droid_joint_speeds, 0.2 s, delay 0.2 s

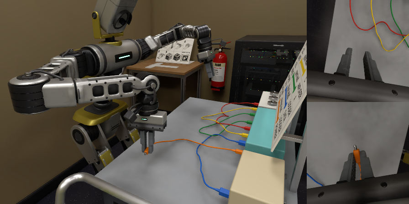R joints 88 61 -91 119 83 -91 134, 387 -260 915, 2 -9 -100, -97 -24 0, 11. L joints 129 69 -118 121 93 -81 50, 415 294 1028, 29 1 -96, 1 -100 -1, 25. Torso joints 391. Base. Camera 701 -727 1292, -49 79 -37, 86 51 -3

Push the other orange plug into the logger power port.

[0.02, -0.15, 0.04, -0.23, 0.01, 0.01, -0.70, 1.00, 0.00, 0.00, 0.00, -0.01, 0.00, 0.00, 0.00, 0.77, 0.000, 0.000, 0.000, 0.00]
